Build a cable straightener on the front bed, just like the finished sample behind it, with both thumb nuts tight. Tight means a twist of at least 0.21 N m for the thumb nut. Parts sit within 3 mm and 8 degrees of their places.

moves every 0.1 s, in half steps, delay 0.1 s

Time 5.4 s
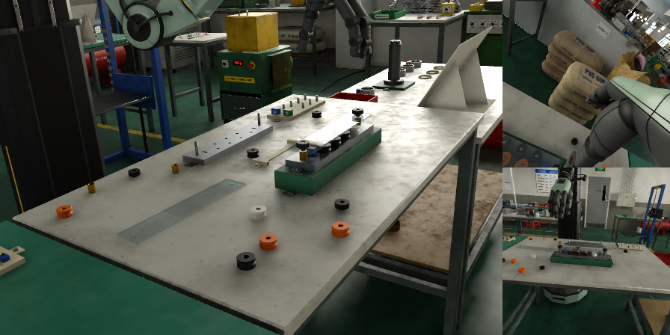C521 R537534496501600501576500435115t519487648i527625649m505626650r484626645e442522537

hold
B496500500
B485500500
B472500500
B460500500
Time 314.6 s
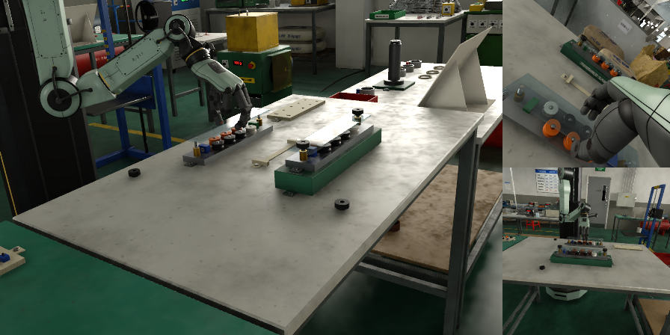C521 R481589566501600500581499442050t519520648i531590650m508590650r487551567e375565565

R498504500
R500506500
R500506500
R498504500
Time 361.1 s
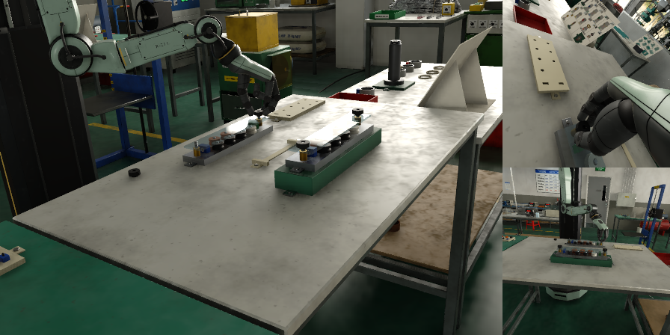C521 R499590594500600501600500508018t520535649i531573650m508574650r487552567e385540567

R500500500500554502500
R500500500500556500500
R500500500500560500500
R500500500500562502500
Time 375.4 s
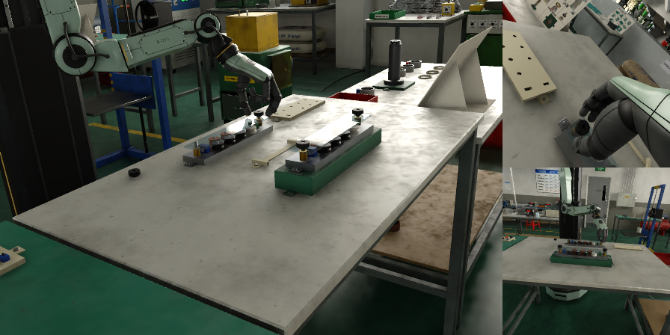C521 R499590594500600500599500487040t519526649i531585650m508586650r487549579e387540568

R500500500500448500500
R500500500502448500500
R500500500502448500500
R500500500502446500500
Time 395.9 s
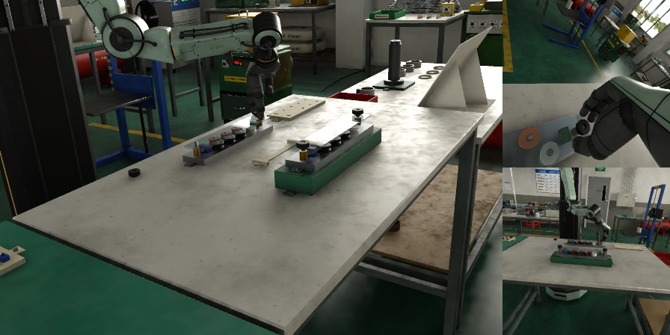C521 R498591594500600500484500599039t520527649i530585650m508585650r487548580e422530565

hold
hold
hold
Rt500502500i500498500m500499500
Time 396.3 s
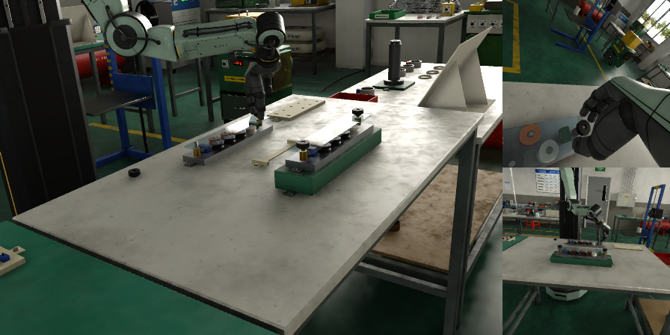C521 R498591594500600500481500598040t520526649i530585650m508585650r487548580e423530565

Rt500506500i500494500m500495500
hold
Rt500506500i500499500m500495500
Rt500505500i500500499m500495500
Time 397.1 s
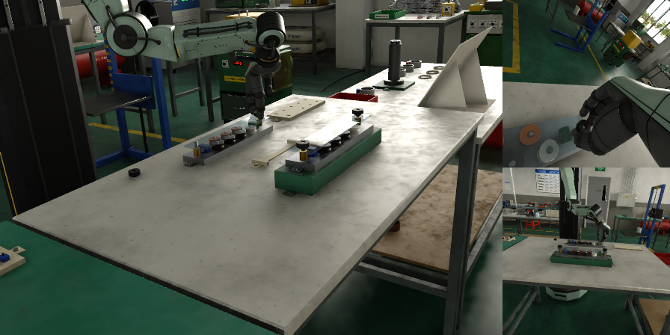C521 R498591594500600500481500598026t520535649i531585650m508576650r487548580e423530565

R500500500500542500500t500505499i500498500m500499499
R500498498500556500500t501511498i500496499m500497498r500500498
R500500498500562500500t502516497i499494499m500495497r500500496
R498500502500564500500m499493497
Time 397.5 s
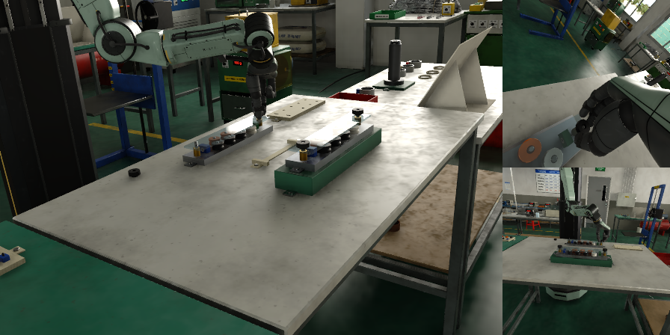C521 R498591594499600500512500599024t519536649i531583650m508575650r487548579e414534565

R498498504502564498500t501512497r500500496
R498498504502562498500m499492497r500500497
R500498504500562498500m500493497r500500497
R500498504500564498500r500501497
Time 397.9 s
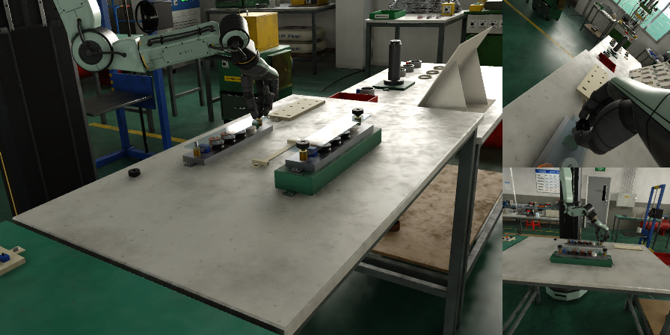C521 R498591594499600501557500582019t520538649i530578649m508575650r487548574e400538565

R500498504500560498500r500501497
R502498504500558498500r500501497
R502498504500556498500r500501497
R502498504500554498500
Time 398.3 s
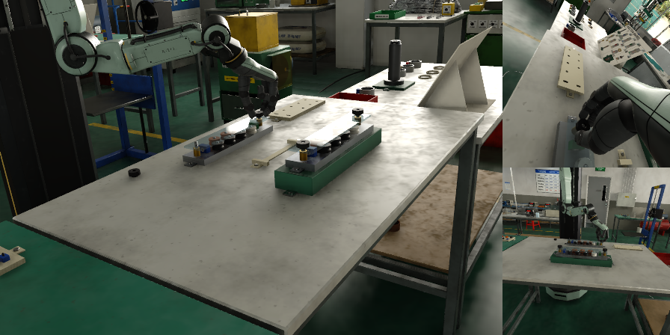C521 R499591594499600501588500547019t520538649i530578649m508574650r487549570e389539566

R502498504500550498500
R504498504500540498500r500502499
R504498504500528498500
R504498502500514498500
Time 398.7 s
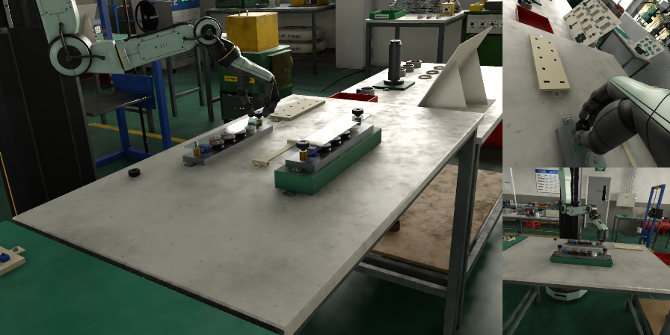C521 R499591594500600501599500512019t520537649i530578649m508574650r487551568e385540567

hold
hold
R504498504500510500500
R504498504500522500500
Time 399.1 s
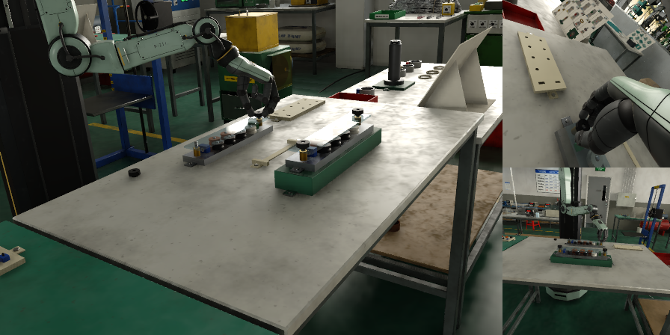C521 R499591594501600501600499505019t520537649i530578649m508574650r487552568e385540567

R504500502500536500500
R504500502500544500500
R504498502498548500500
R504498502498550500500
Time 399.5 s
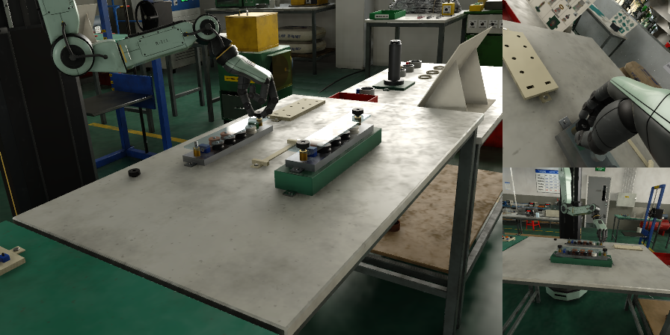C521 R499591594500600501598500480019t520537649i530578649m508574649r487552568e386540568

R504500502500550500500
R504498502500550500500
R504498502498548500500
R506498501498548500500
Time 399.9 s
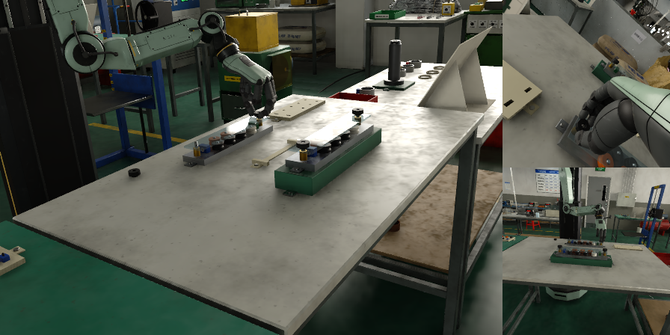C521 R499591594501600501583500445019t520537649i530578649m508574649r487552568e392539571

R504498500500550500500m500494498
R504498500500550500500
R504498500498550500500
R504498500498548502500
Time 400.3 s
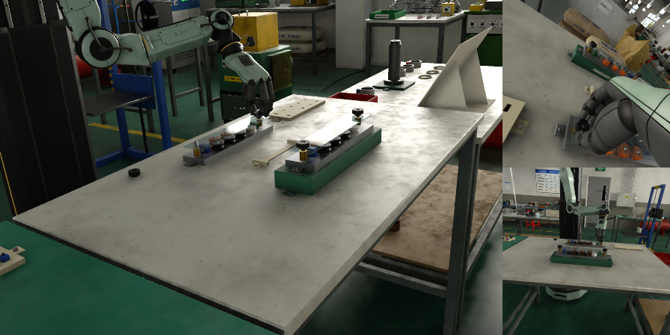C521 R499591593501600501557500418019t519537649i530578649m508574650r487552568e400537576

R504500500500548502500
R504500500500550500500
R504498498498550500500
R504500498498548502500
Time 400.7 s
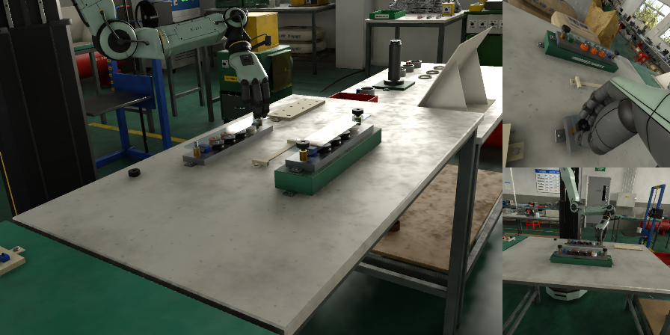C521 R499591593502600501523500403019t519537649i530578649m508574650r487552568e410533582

R504500498500540502500
R504498498500528502500
R502498496500514502500
hold
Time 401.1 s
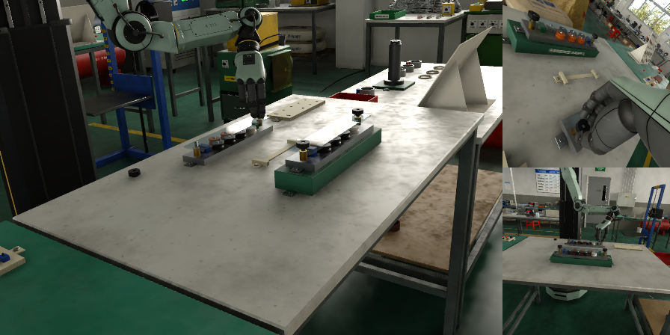C521 R499591593501600500493500400019t519537649i530578649m508574650r487552568e419529586

hold
Rt501510497m500496498
Rt500503499m500498499
Rt500499500m500501500
R502500498i500501500
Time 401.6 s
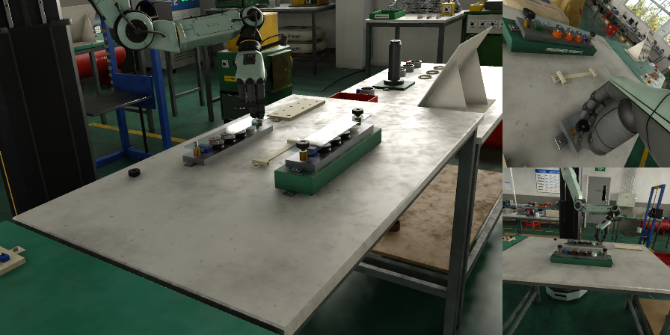C521 R499591593501600500491500400021t519536649i530578649m508574650r487552568e420529586

Ri500502500m500502500
Rt501500500
Rt501498500i500504500m500503500
Rt501493499i500507500m500508500r500498503
Rt501491499i501508500m500509500r500499506
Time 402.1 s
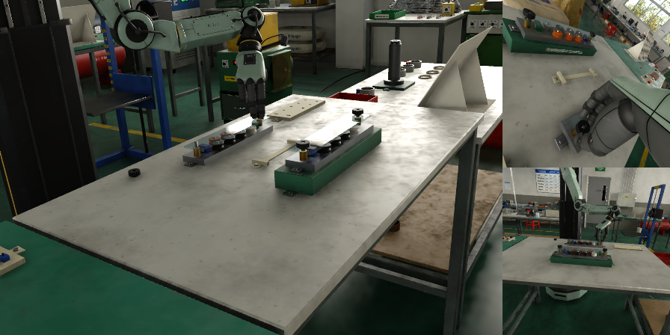C521 R499591593501600500491500400027t519533649i530581649m508577650r487552568e420529586

Rt500494500i501506501r500499506
Rt500498500i501502501r500499507
Rm500501500r500498505
Rt500501500i500498500r500498505
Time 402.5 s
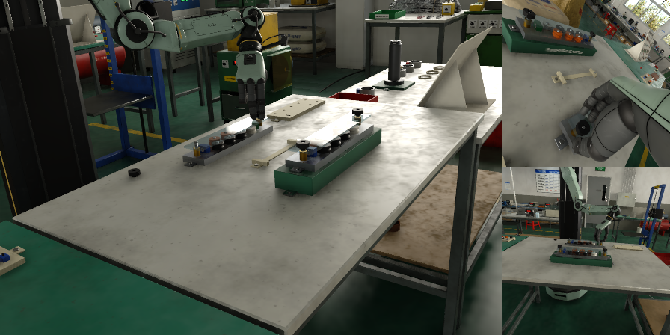C521 R499591593501600500491500400041t519526649i531588650m508585650r487550576e420529586

Ri500498500
R500500500500498500500i500498500
R500500500500482500500
R500500500500464500500
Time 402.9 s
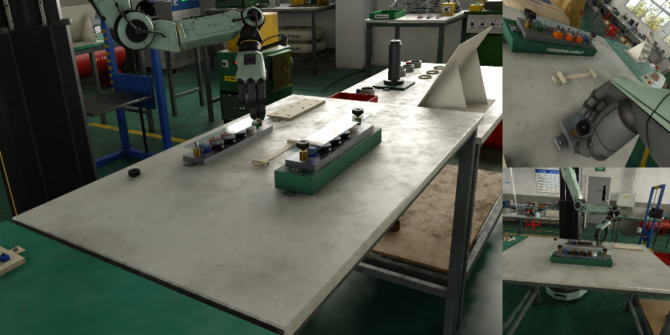C521 R499591593501600500494500400040t519527649i531586650m508585650r487548579e420529586

R498500500500442498500
R498500500500426498500
R498498500500420500500
R500498500500418498500
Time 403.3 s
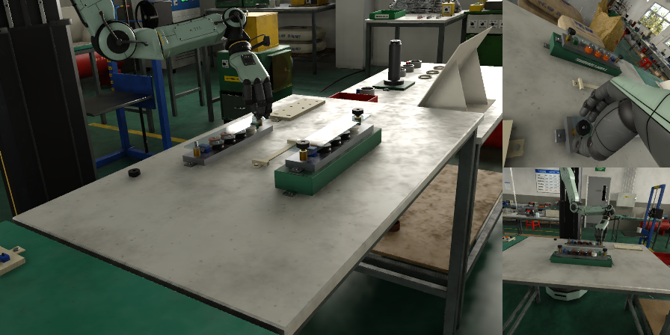C521 R499591593500600500541500409039t519527649i531586650m508585650r487548580e408534581

R500500500502422498500
R498502498502426498500
R500500498500430498500
R500500500500436498500
